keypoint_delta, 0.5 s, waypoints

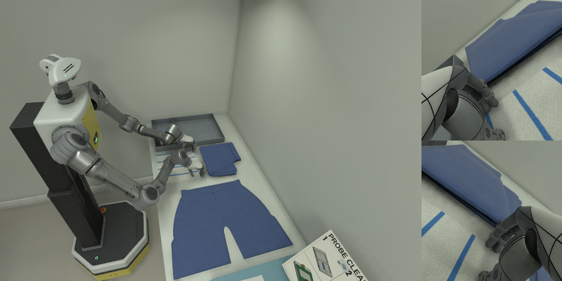R -22 1140 989, 3 100 1, 96 -3 27, 38, tips 14 23 134, 24 77 136, 7 77 135, -11 77 131. L -87 1138 1209, 3 100 1, -96 3 -27, 36, tips 14 -25 135, 25 -77 135, 7 -77 135, -11 -77 131. Base. Camera 1159, 4 65 76, 100 -6 0

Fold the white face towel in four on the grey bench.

R500508500504499501495499499t500502500i500500500m500500500r500500500 L500507499496501499504500502t500500500i500500500 B500500500
